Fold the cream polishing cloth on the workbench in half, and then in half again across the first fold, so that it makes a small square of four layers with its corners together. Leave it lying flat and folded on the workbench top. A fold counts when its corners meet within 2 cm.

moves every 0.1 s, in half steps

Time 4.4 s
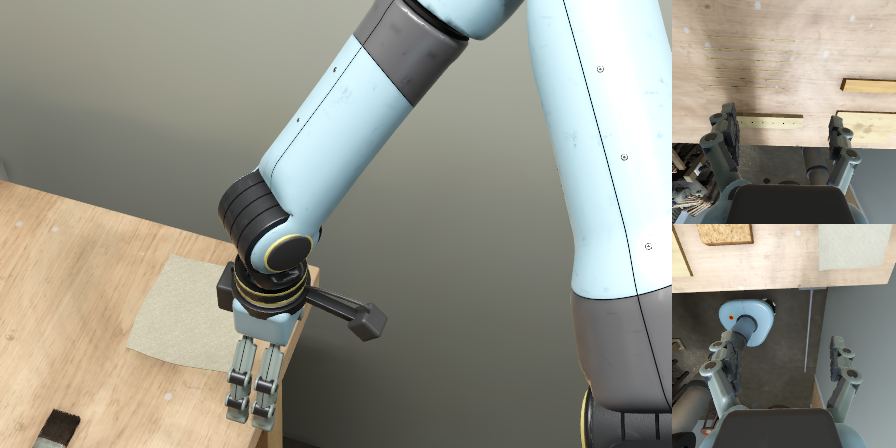C551 R492702367499600501530500595104e540582383 L383713245500600501530499595104e456678221

hold
R500498500
R495496507500500502500
R489492517503498505500
R482488531504498509500 L502498500
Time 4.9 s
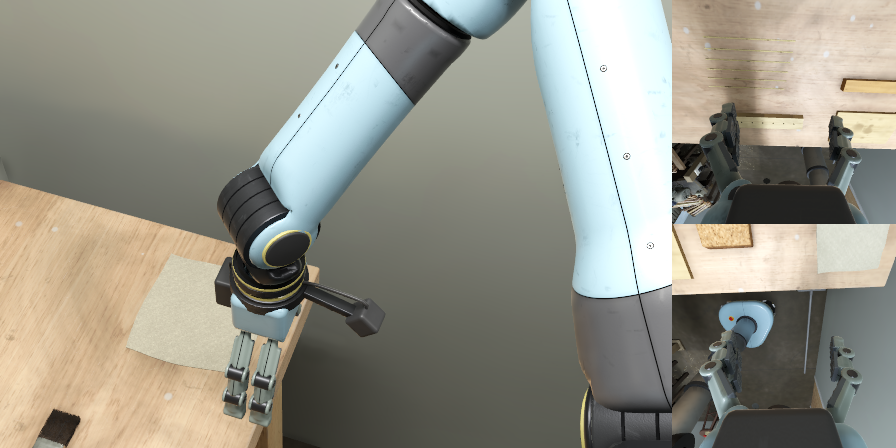C551 R491701369498600501529499596104e542583384 L383714245500600501530499595104e456678221

R475482545505496513500
R470476558507496515500
R467472569510496516500
R465468582513498520500
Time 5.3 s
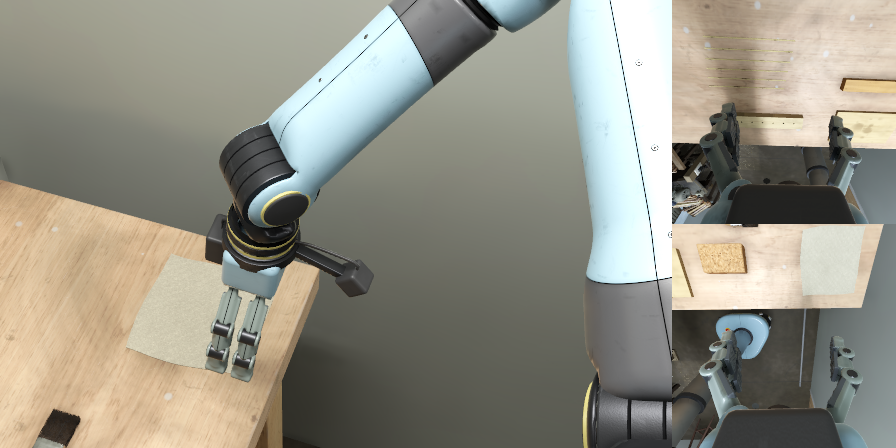C551 R485696380488599506527498596104e552588389 L383713245500600501530499595104e456678221

R466466592515498521500
R472464603517500521500
R478466612519502518500
R486470618519504518500
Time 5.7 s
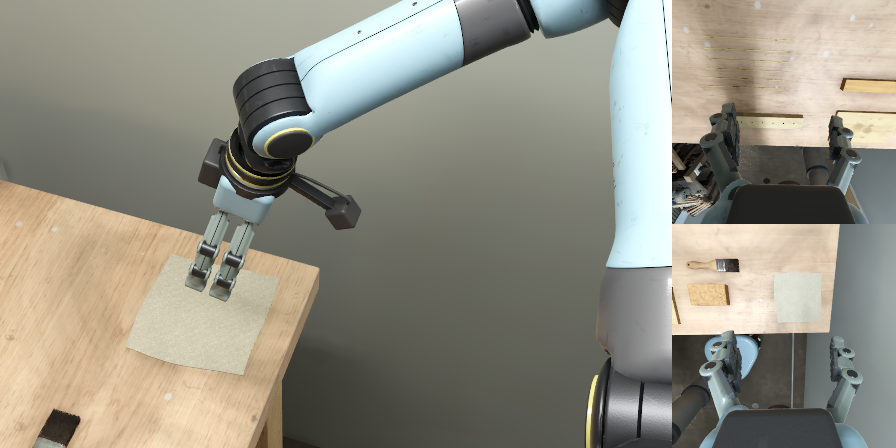C551 R479689401474595516527492596104e566601395 L383713245500600501530499595104e456678221

R494478618518506516500
R504490616518508514500
R511502612515512511500
R515518601512512508500e528632506
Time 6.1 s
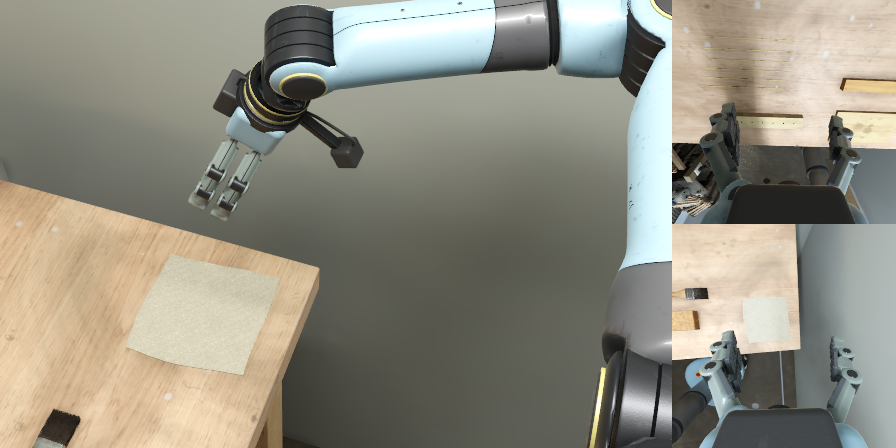C551 R479687425465590527533485593104e577623399 L383713245500600501530499595104e456678221

R516534589509512504500
R514552571506512499500
R510564553501512496500
R501576531497508495500
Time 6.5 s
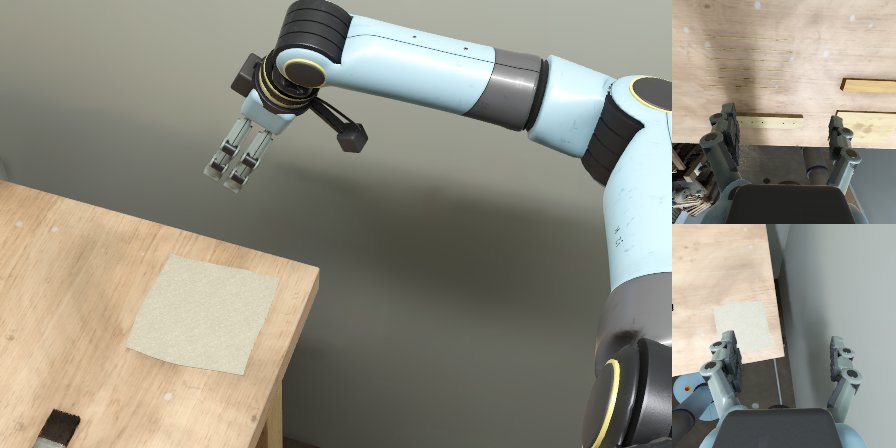C551 R482696441467589531541483590104e576651397 L383713245500600501530499595104e456678221

R492580512494506491500
R485582497491504488500
R485580487488502482500
R482576477485498479500
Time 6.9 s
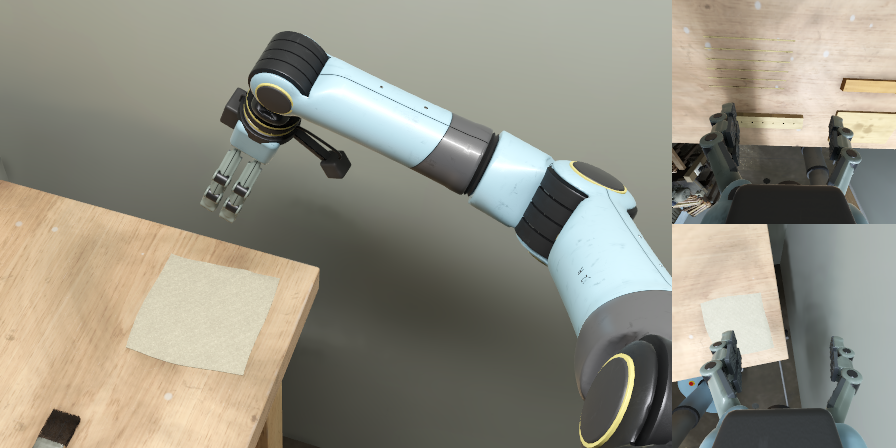C551 R480713441476594525541487590104e563672390 L383713245500600501530499595104e456678221

R477568464482494477500
R472560451482490477500
R469548444483490479500
R469536444483488481500
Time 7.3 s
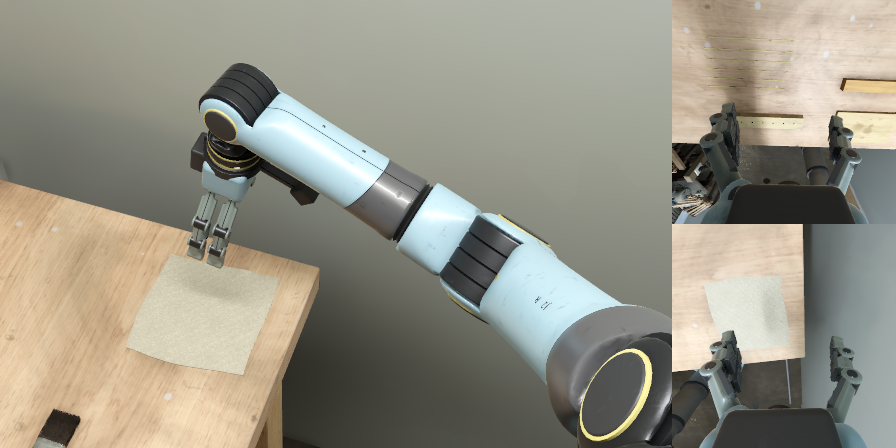C551 R475725434489599513535492593104e546682382 L383713245500600501530499595104e456678221

R472526449484488485500
R475518454487490489500
R482512465492492492500
R488506476495496495500
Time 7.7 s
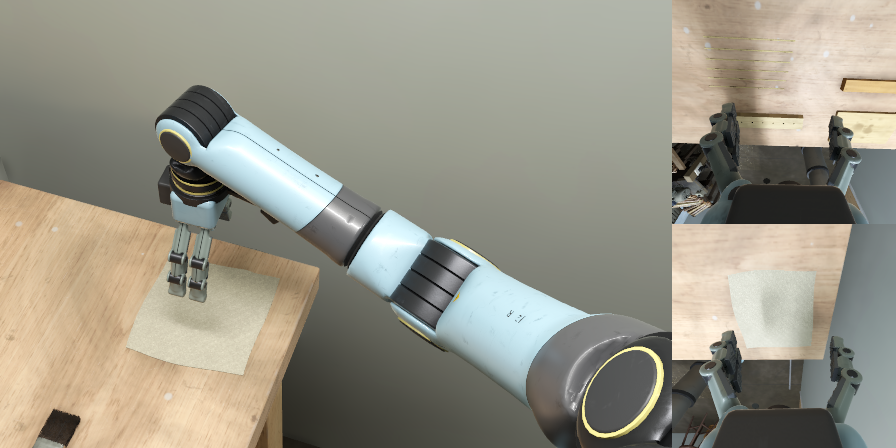C551 R469731423499600501526499596104e535685377 L383713245500600501530499595104e456678221

R495502489497498497500
hold
R500500500500500500500
R500498500
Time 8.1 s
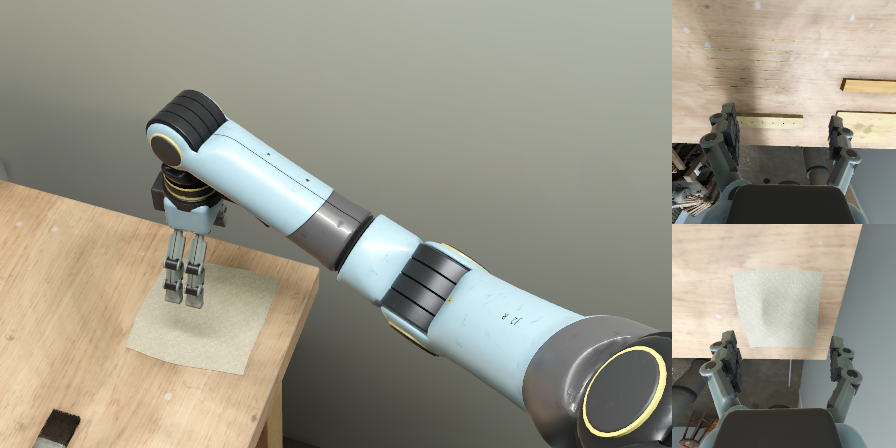C551 R468732421500600500526500597104e533685376 L383713245500600501530499595104e456678221

R500498500500500500481
R504512509
R508534525500500500463
R510548537
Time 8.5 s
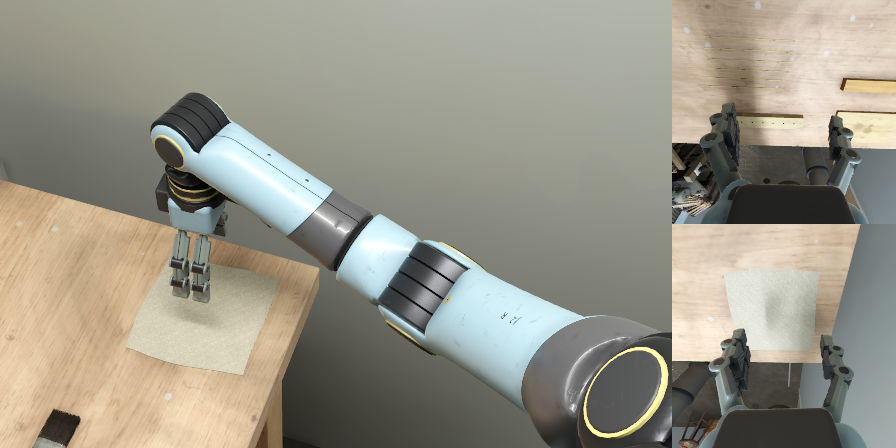C551 R469736425501600500526500597080e532684376 L383713245500600501530499595104e456678221

R509550541500502502461
R511550539
R511550539502502502479
R510546535
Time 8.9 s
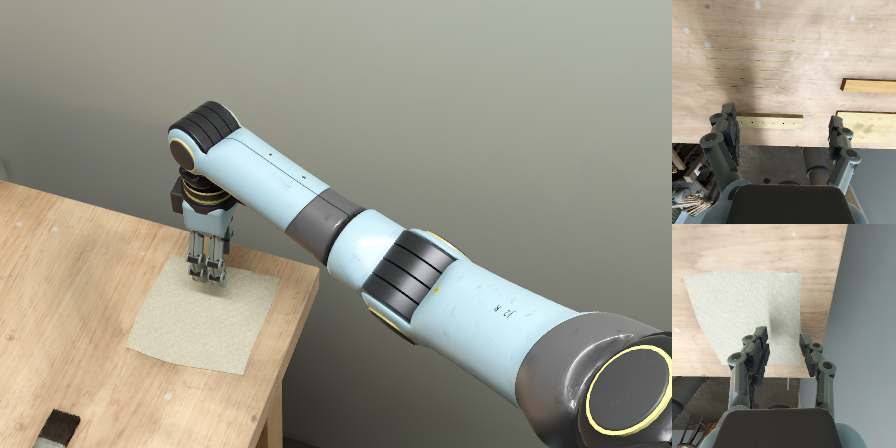C551 R472747433500600499527501596038e528681377 L383713245500600501530499595104e456678221

R507536529
R504522519
hold
hold
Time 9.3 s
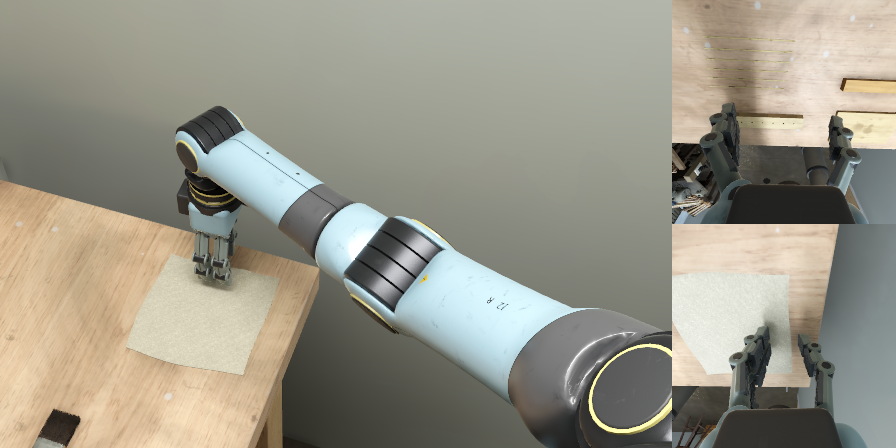C551 R472751436500600500527500596037e524677378 L383714245500600501530499595104e456678221

hold
hold
hold
R500500500
R500502500
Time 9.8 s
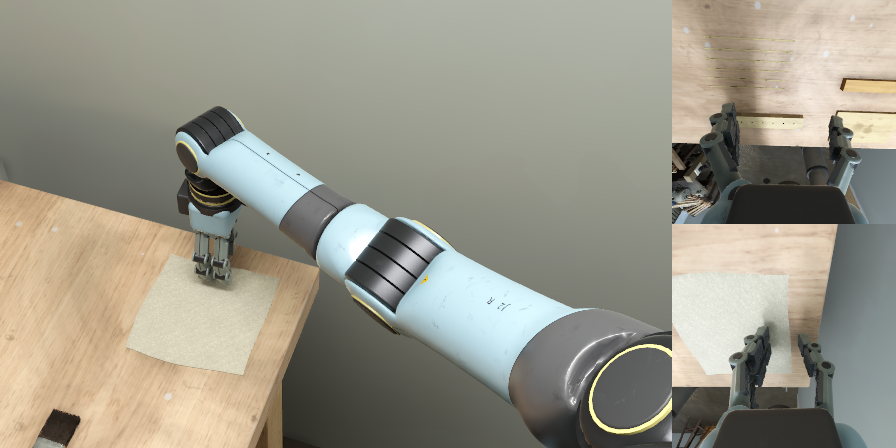C551 R472751436500600500527500596037e524677378 L383713245500600501530499595104e456678221

R502506498
R502508498500498500500
R503510497
R502510498
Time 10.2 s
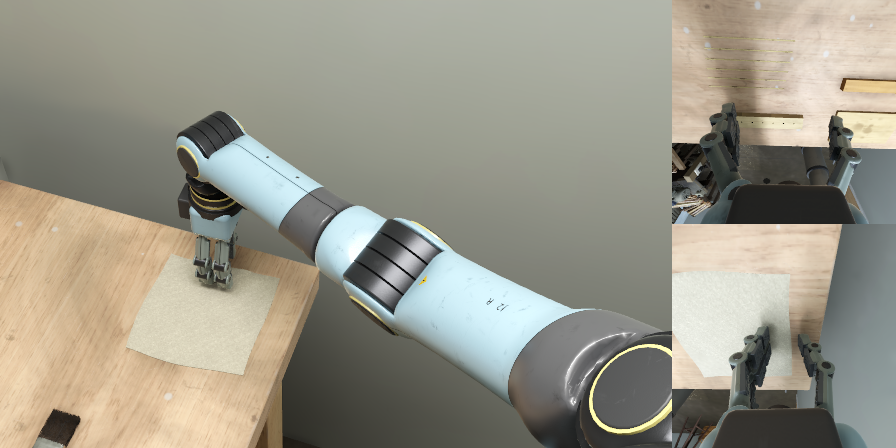C551 R473753436500600500526500597037e524677377 L383713245500600501530499595104e456678221

R502510498
R500510500
R500510500
R500512498
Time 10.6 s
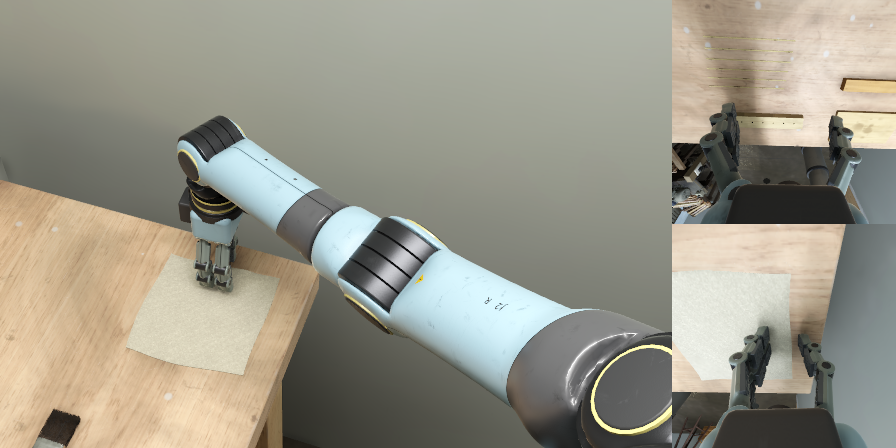C551 R473755436500600500526500597037e522677377 L383713244500600501530499595104e456678221

R500500500
hold
hold
hold
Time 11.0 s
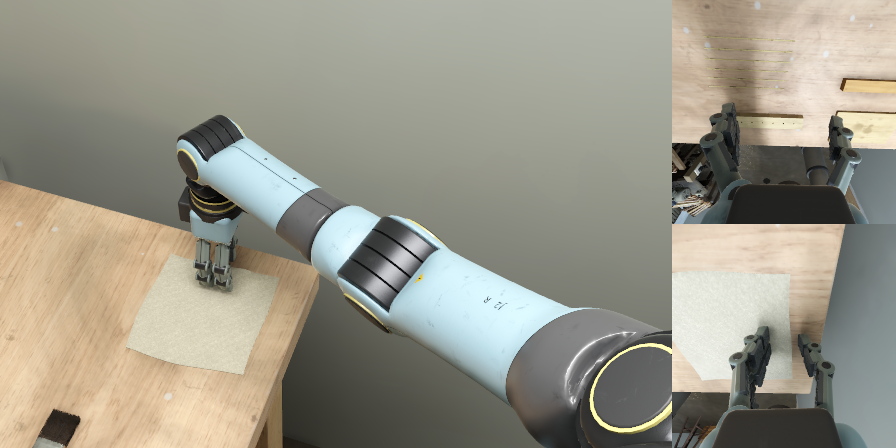C551 R472754436500600500526500597037e522677377 L383713245500600501530499595104e456678221

R502500498
hold
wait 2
R502502500
R502502500500500500485
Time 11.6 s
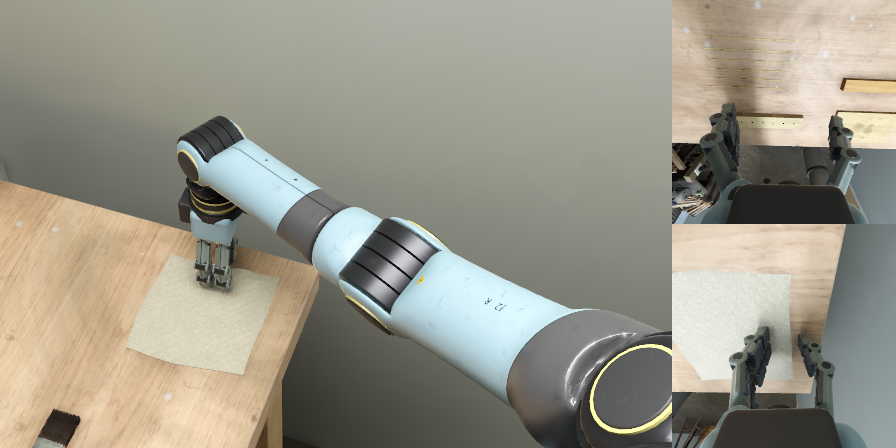C551 R473755436500600500526500597038e523677377 L383713245500600501530499595104e456678221

hold
hold
hold
R500504500
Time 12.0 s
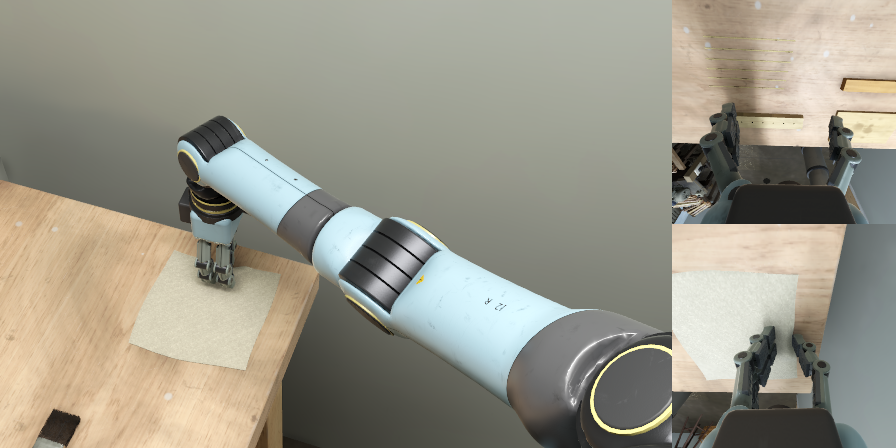C551 R473755436500600500526500597023e523677377 L383713245500600501530499595104e456678221

hold
hold
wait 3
R500504502500500500490
R500504502500500500490
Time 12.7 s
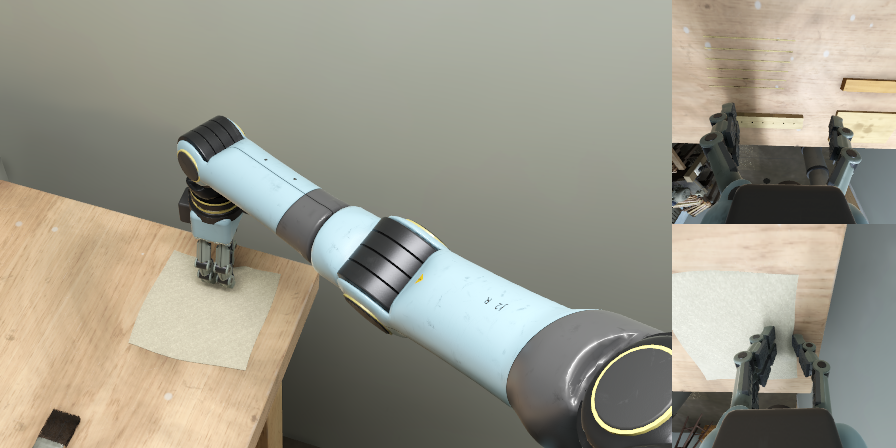C551 R473755436500600499526501597022e522676377 L383713245500600501530499595104e456678221

R500504500502500500490
R502504500502500500493
hold
hold
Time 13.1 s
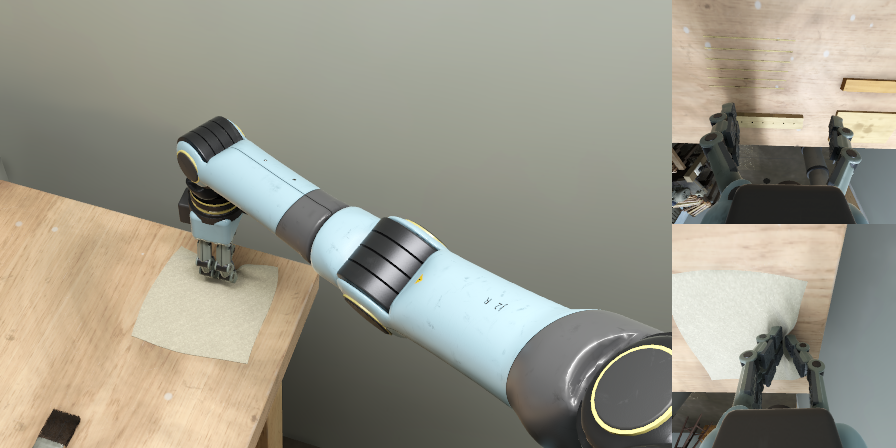C551 R473755436500600500526500597004e522677377 L383713245500600501530499595104e456678221

R500504500
hold
hold
R498480492506500501500
R496458482510500500500
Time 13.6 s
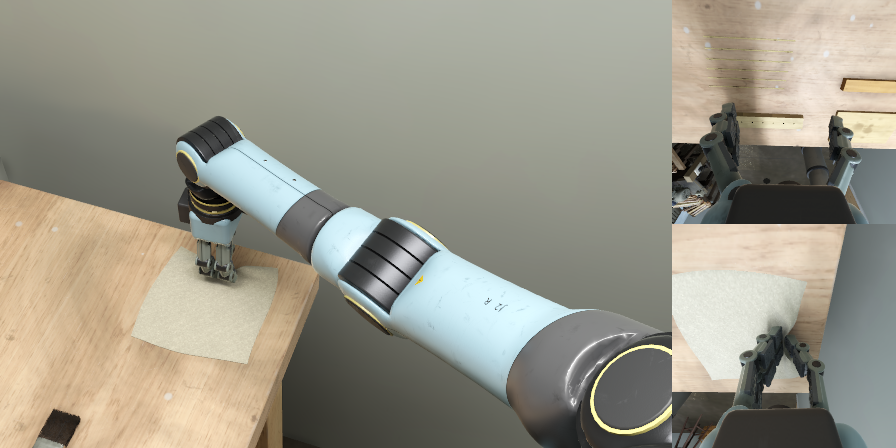C551 R472753435500600501526499597004e524679377 L383714245500600501530499595104e456678221

R495448470514500497500
R493452463518500496500
R489462453521500493500
R487472454521500493500
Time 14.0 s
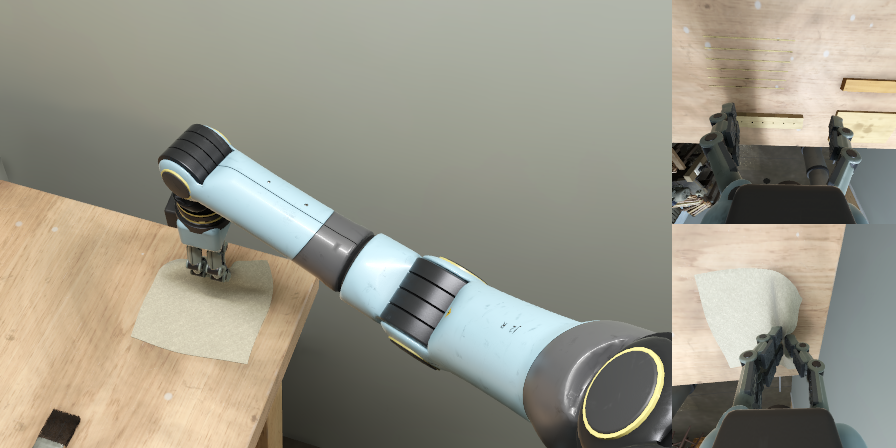C551 R471744428503599514526486596004e534688373 L383713245500600501530499595104e456678221

R491484469514500497500
R497494488
hold
hold
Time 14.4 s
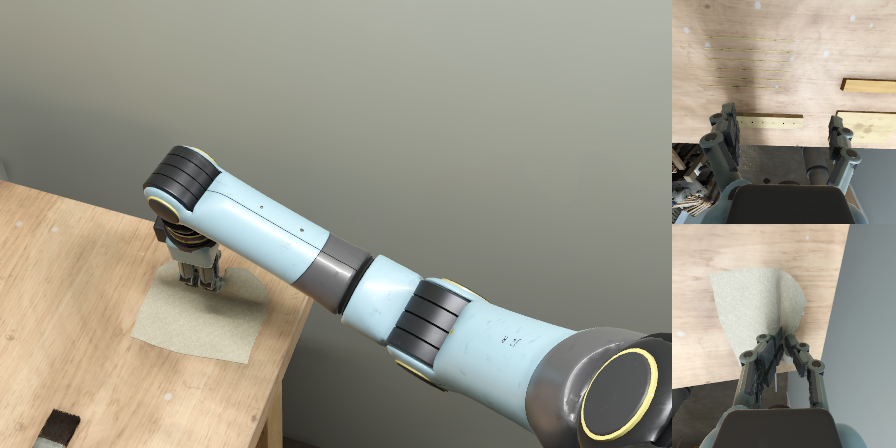C551 R470742424504598520525479594004e535691371 L383713245500600501530499595104e456678221

hold
hold
hold
R496504482515500494500
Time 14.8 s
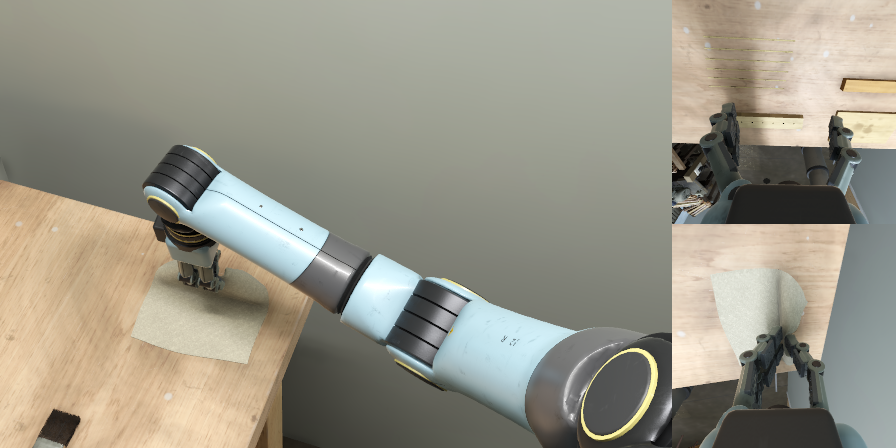C551 R470742424504598520525480595004e535691371 L383713245500600501530499595104e456678221

R490510465530500489500
R486516456536500488500
R487522460536502488500
R492532467537502490500
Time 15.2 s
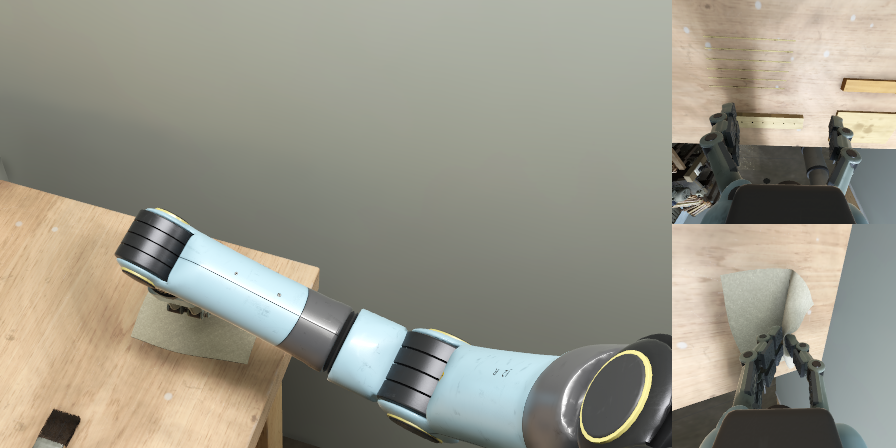C551 R467744418511592538523460589004e532699359 L383714244500600501530499595104e456678221

R494538473533500490500
R496526482521500495500
R498510492510500498522
R502498498502500500500
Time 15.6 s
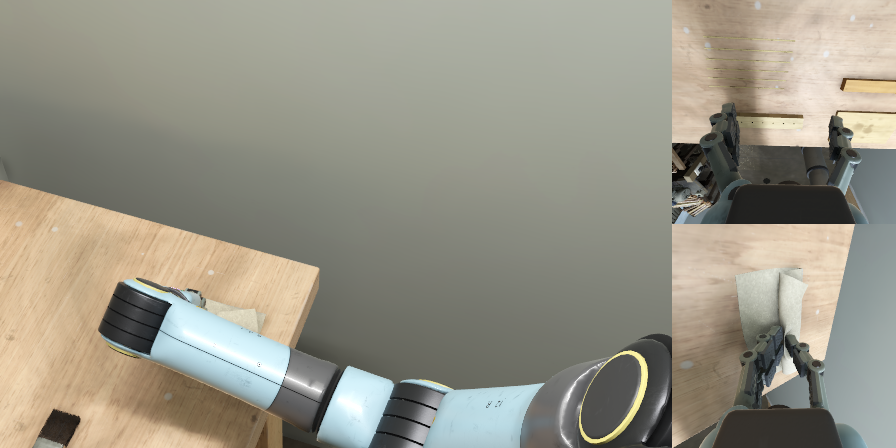C551 R466750413515582555521443579004e530704349 L383713245500600501530499595104e456678221

R502496500
hold
hold
hold
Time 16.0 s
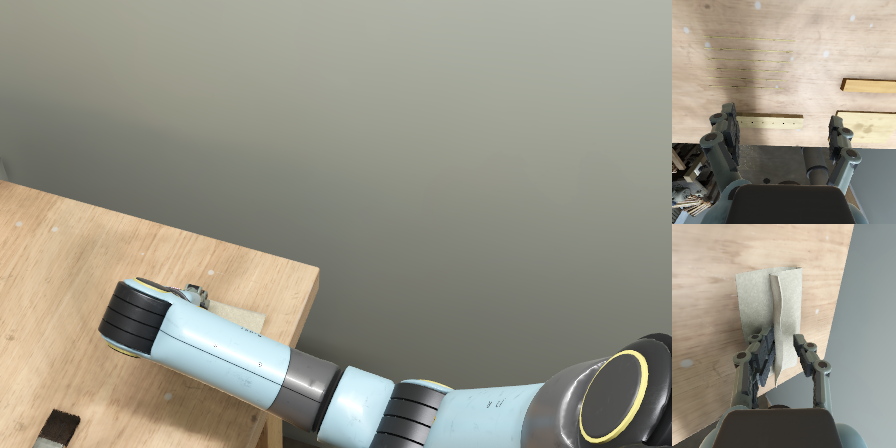C551 R466750413515582555521443579026e530704349 L383713245500600501530499595104e456678221

hold
hold
hold
R494488475487498505504
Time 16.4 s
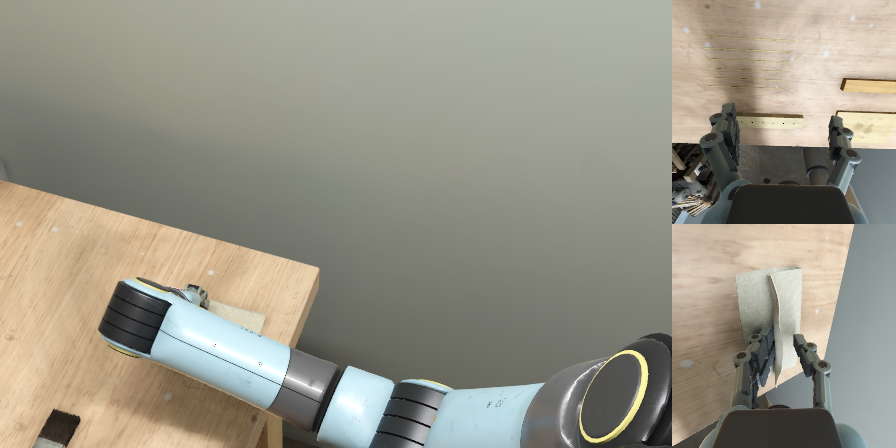C551 R466750412515583554521444580026e530704349 L383713245500600501530499595104e456678221

R487478454475500508509
R488472456474506510500
R494472473479514509500
R499478488486522509500
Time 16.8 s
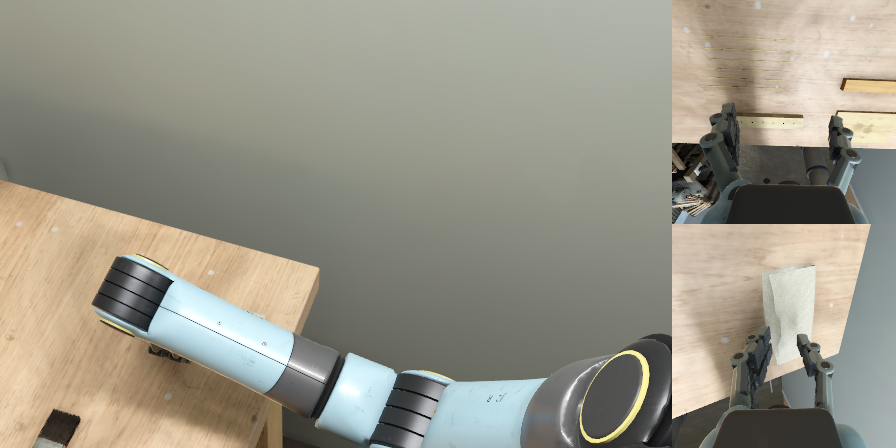C551 R464745405512590541528457586035e531703351 L383713245500600501530499595104e456678221

R502488498490530510500
R503494503492536510500
R504494507494536510503
R504496507494536510500
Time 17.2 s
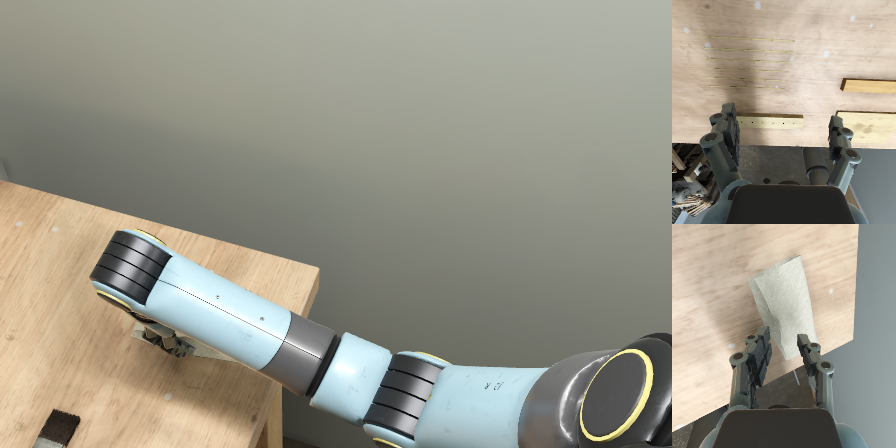C551 R465743406514594532553466578038e529700355 L383713245500600501530499595104e456678221

R504498507494536510500
R504496509494536510500
R505496511494534510500
R504498509494534508500
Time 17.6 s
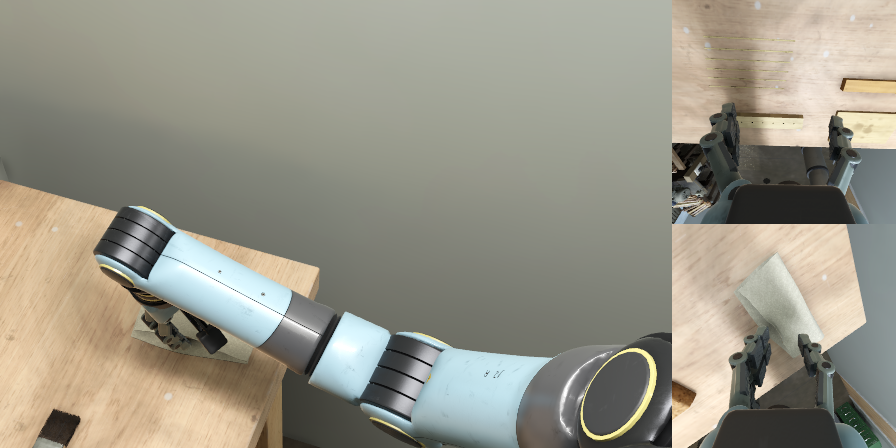C551 R465743408515596524573473563038e528698359 L383713245500600501530499595104e456678221

R504498509494536508500
R504498509496536509503
R504498509496534509500
R504500509494534510500
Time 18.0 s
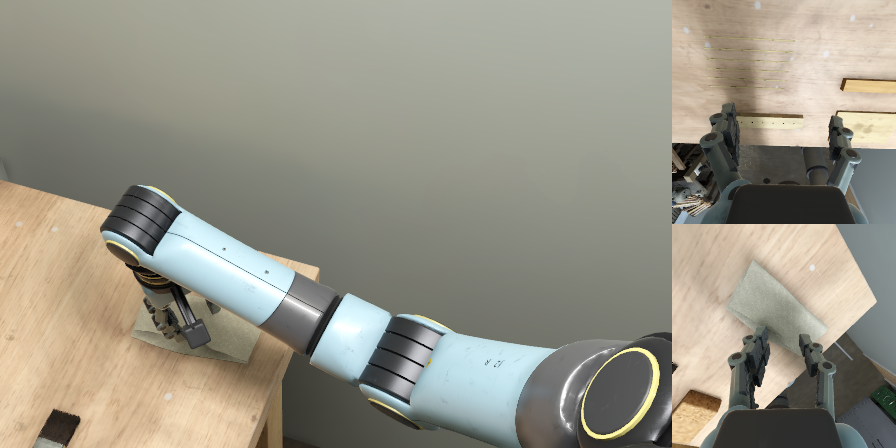C551 R466743409514597518587479545041e528695362 L383714245500600501530499595104e456678221

R504500507494536510500
R503504505494536510500
R502504508494534510500
R502506508494534512500
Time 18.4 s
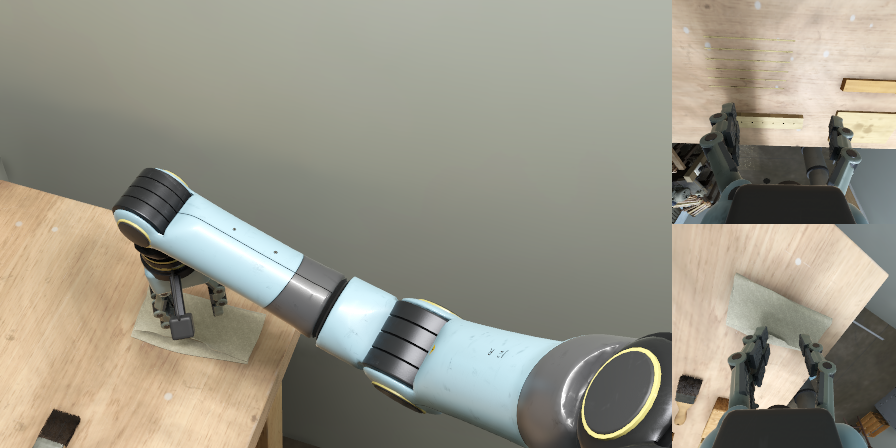C551 R466744411510599509597488519041e529693366 L383713245500600501530499595104e456678221

R502510508494534510500
R504512507494536510500
R502512508496536509500
R504514507496536509500
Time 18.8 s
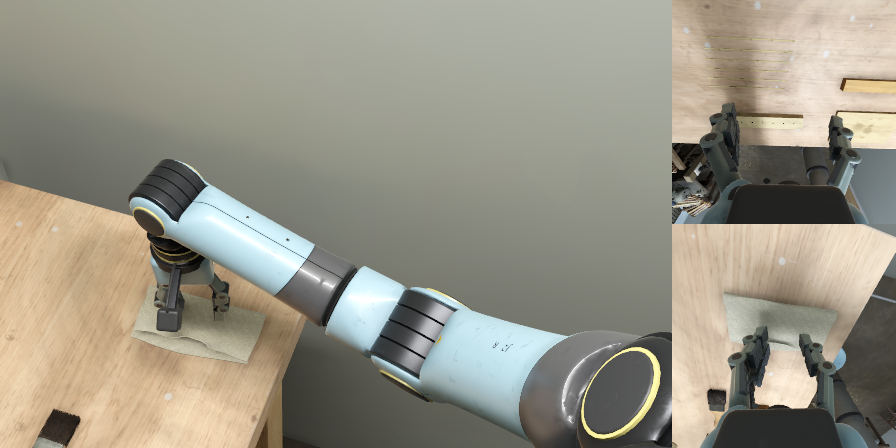C551 R467747413505600504600495494041e531692368 L383713245500600501530499595104e456678221

R502514508494534510500
R501514506496528509500
R501510504497520507500
R502504502499512504500
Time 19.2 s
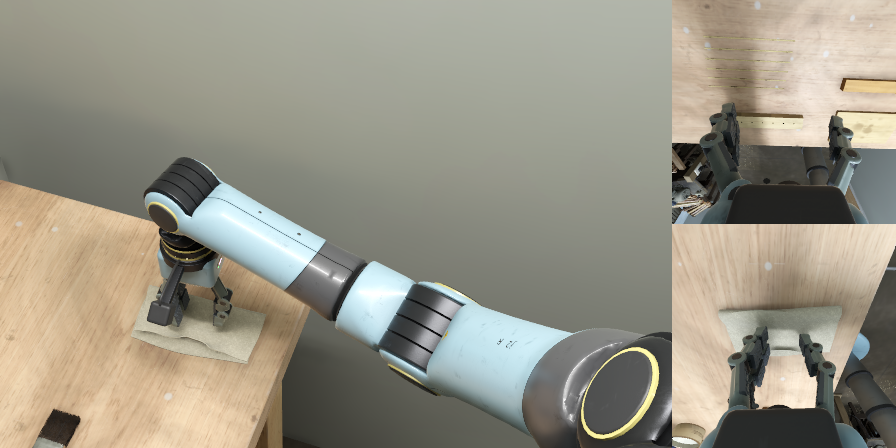C551 R467749414500600500597500475041e533692369 L383713245500600501530499595104e456678221

hold
R502500500
hold
R500500500
R500504500500498500500
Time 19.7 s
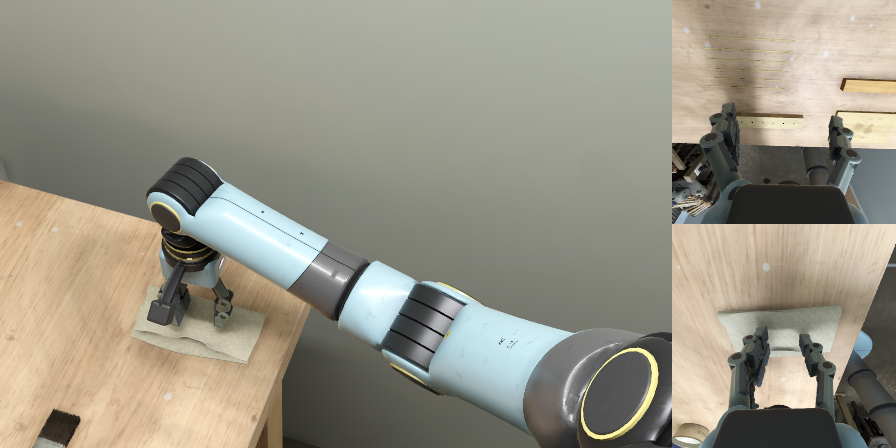C551 R467749414500600500597500474041e534692370 L383713245500600501530499595104e456678221

R500508498500496500500
R498510498500496500500
R498510498500496500500
R498510498500496500500
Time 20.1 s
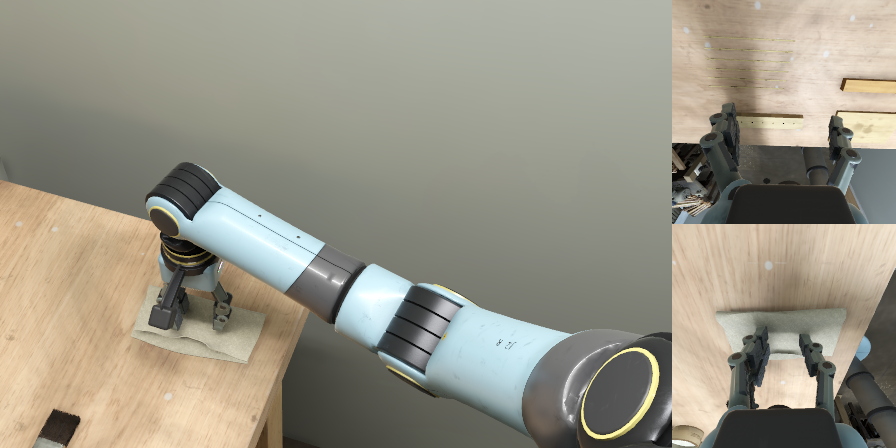C551 R467752414500600500597500477041e533692369 L383713245500600501530499595104e456678221

R499512496500496498500
R500512498
R500510500500498500500
R500510500
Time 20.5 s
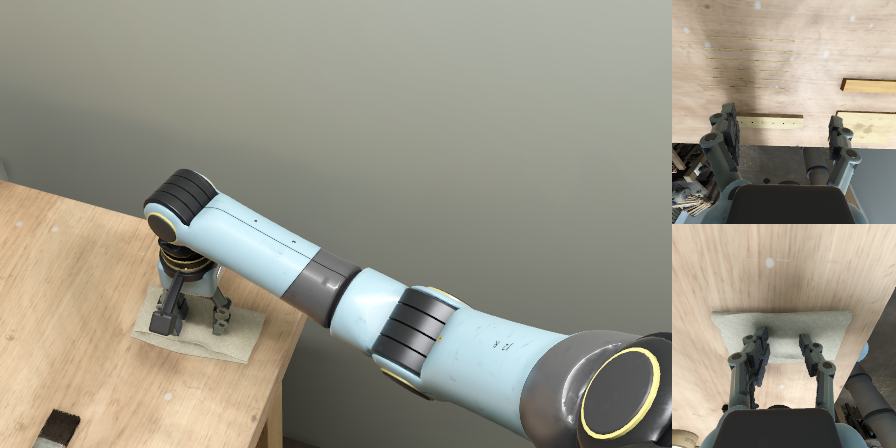C551 R466754414501600500598499479041e531692368 L383713245500600501530499595104e456678221

R502510500500500500497
R502498500
hold
hold
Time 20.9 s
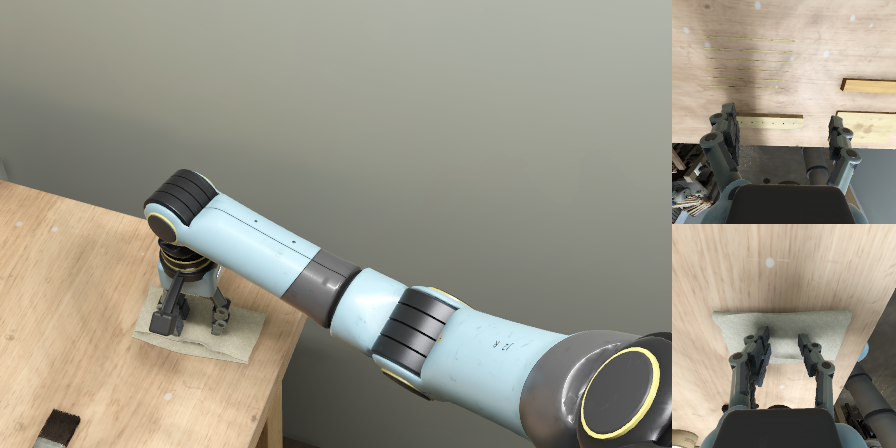C551 R466754414501600500598499479038e531692368 L383714245500600501530499595104e456678221

hold
R502500500
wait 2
R502502500
R502504500
R500506500
hold
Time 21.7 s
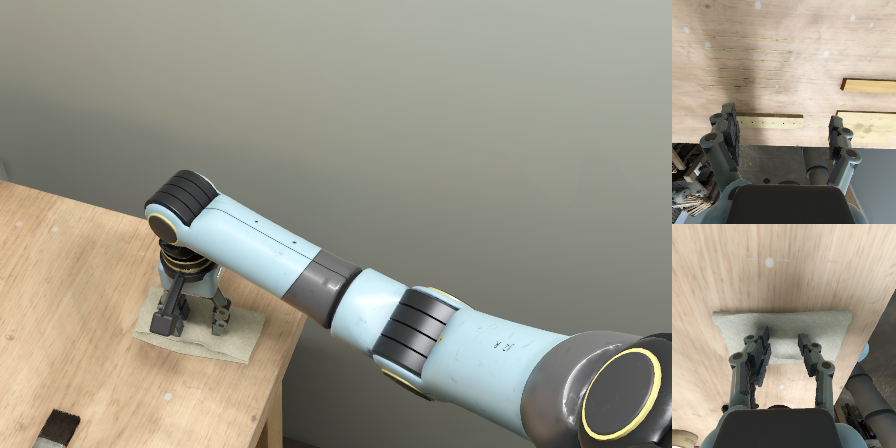C551 R466754414500600500598500479038e531692368 L383713244500600501530499595104e456678221

hold
R502506500500500500500
R502506500500500502500
R502506500500500502490
R502506500500500502490
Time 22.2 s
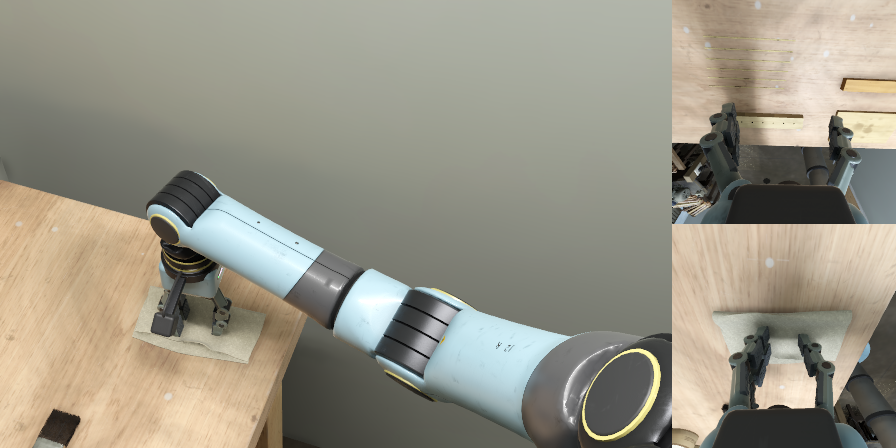C551 R466754414500600500598501479038e532692368 L383713244500600501530499595104e456678221

R502506500500500500490
R500506500498500500496
hold
R500508500500500500497
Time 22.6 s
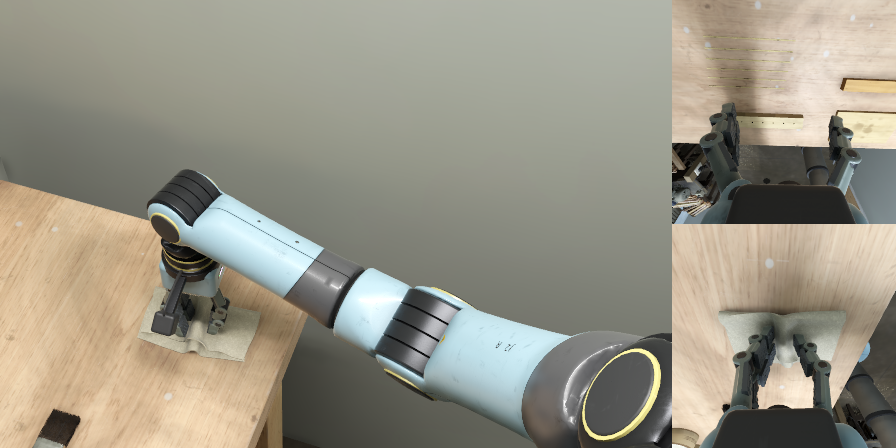C551 R466754414499600500598501479026e532692368 L383713244500600501530499595104e456678221

hold
R502506498
R502506498500500502490
R502506498498500500490
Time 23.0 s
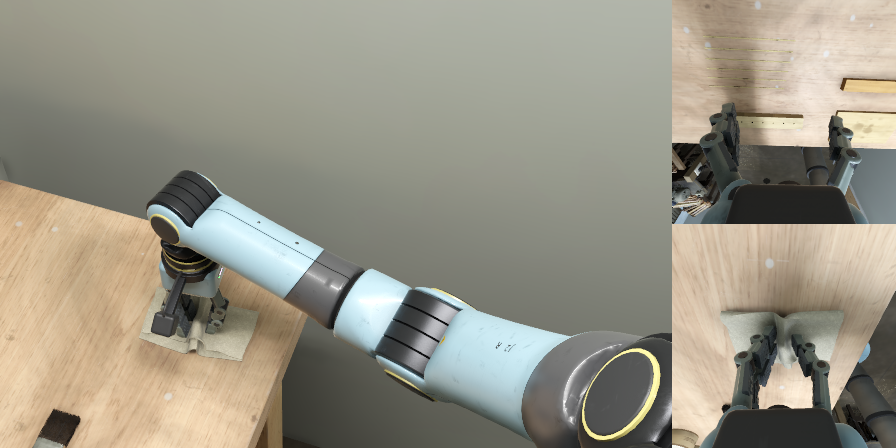C551 R466754414499600501598501479017e532692368 L383713245500600501530499595104e456678221

R502506500498500500491
hold
hold
R502506498500500500500
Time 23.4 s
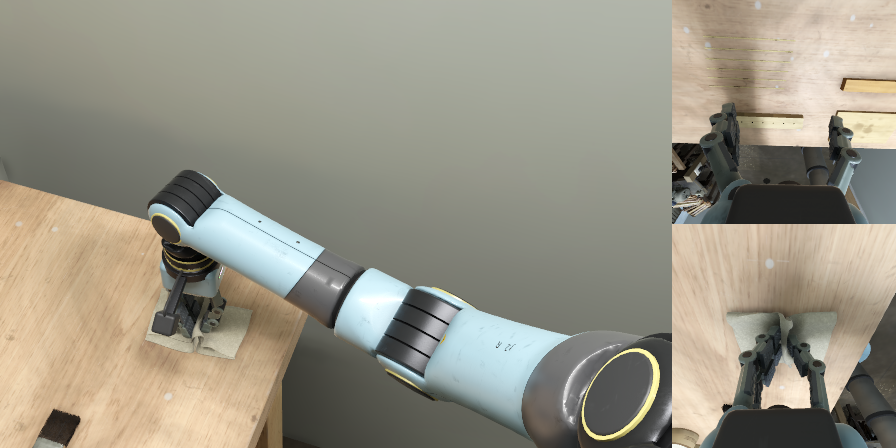C551 R466754414499600500598501479006e532692368 L383713244500600501530499595104e456678221

hold
hold
R502480500502500510500
R504454499505500521500
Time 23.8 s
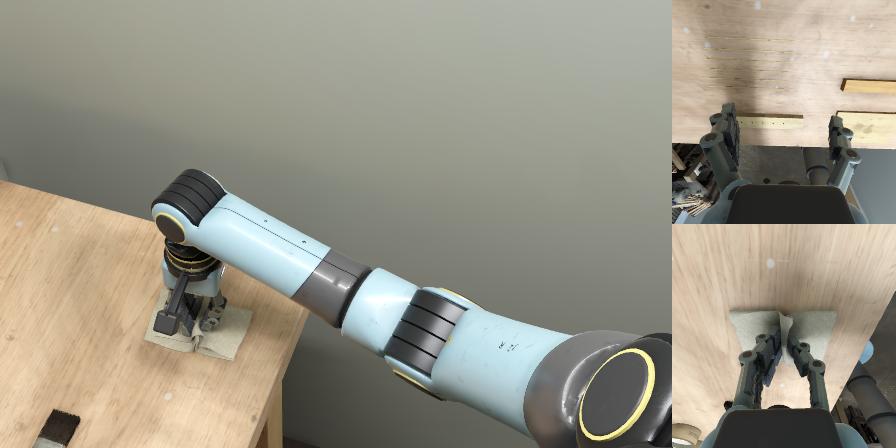C551 R466752414495600502598506479006e534693369 L383714245500600501530499595104e456678221

R502436500507500529500
R496434499505500532500
R486446501506500534500
R476460503506500536500
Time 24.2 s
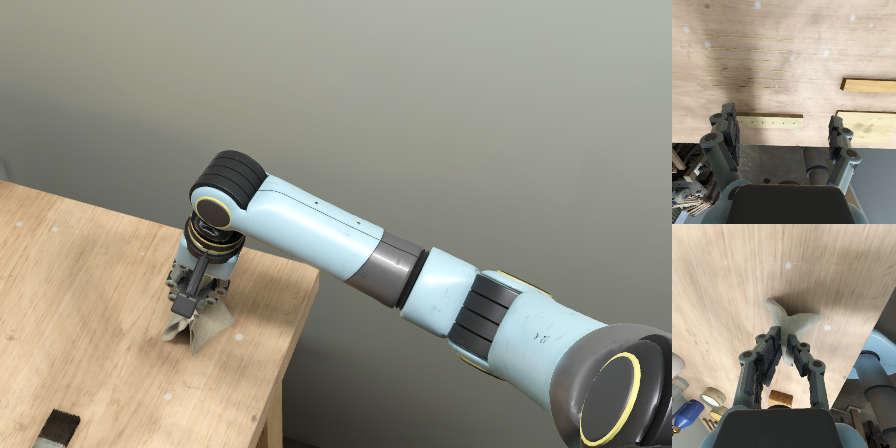C551 R465740414472596507594528480006e550692374 L383713245500600501530499595104e456678221

R463476507506500536500
R457486508506500534500
R468494505503498524500
hold
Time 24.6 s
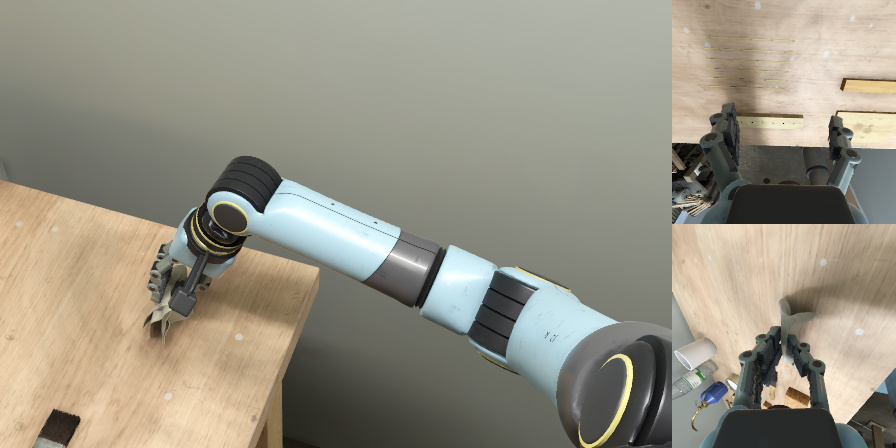C551 R458738416455589509587546482006e555692375 L383713245500600501530499595104e456678221

hold
hold
hold
hold
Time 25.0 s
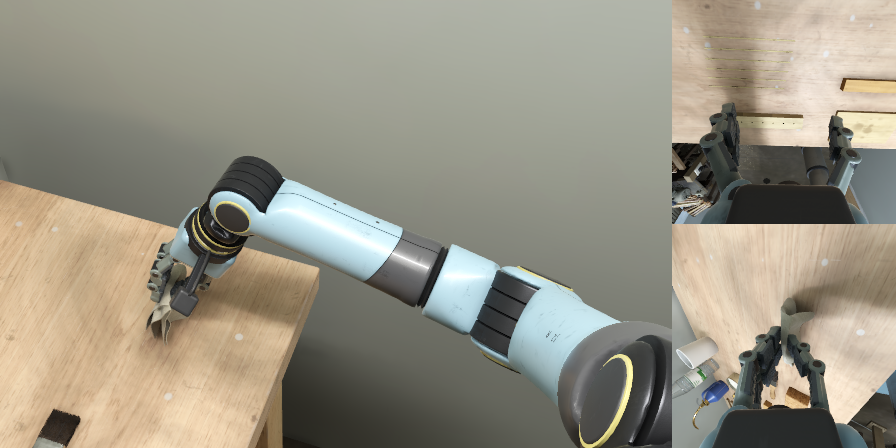C551 R458738416454588509586547482006e556692375 L383713245500600501530499595104e456678221

hold
hold
R519504496504502507500
R537508492505502513500
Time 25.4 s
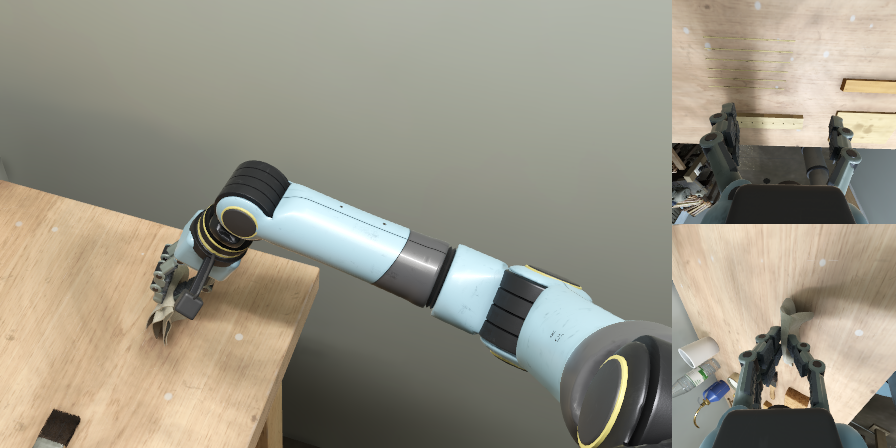C551 R460738415452587511585550482006e558691376 L383714245500600501530499595104e456678221

R549514489504500516500
R549516489504500516500
R547520489
R542524488499500504500
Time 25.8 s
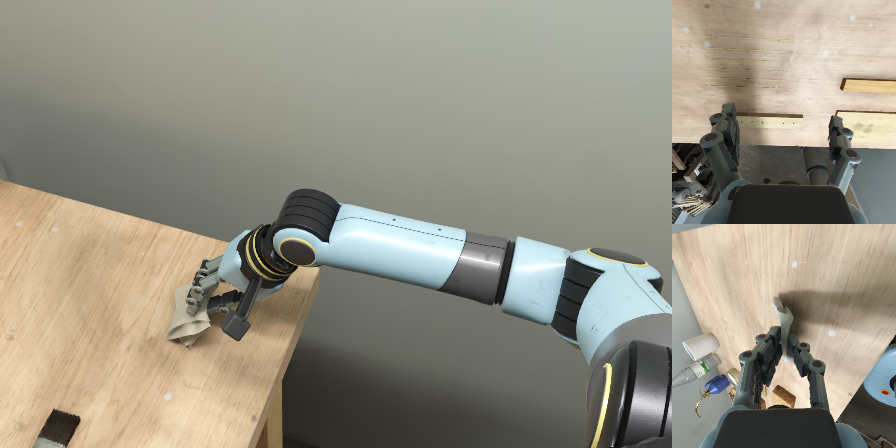C551 R470742413444582513580557483006e575687378 L383713245500600501530499595104e456678221

R541526491
R543528490
R543528490
R541528491
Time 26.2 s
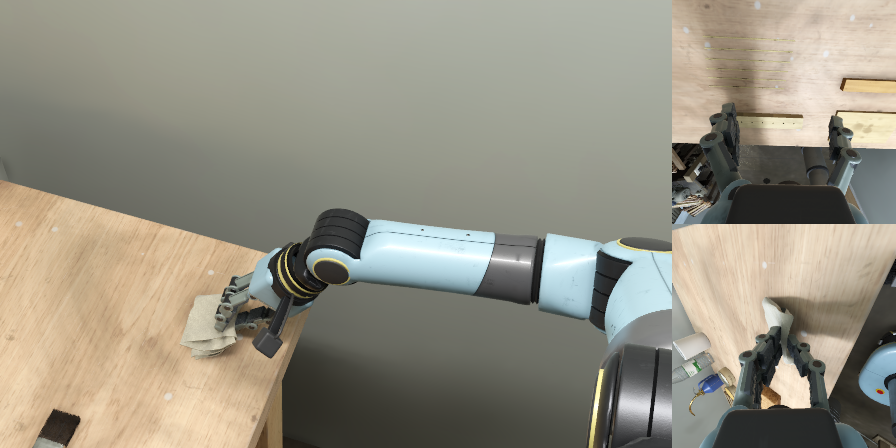C551 R478748411444582512580558483006e583683379 L383713245500600501530499595104e456678221

R535524492
R525518494
R514510497
R506504499
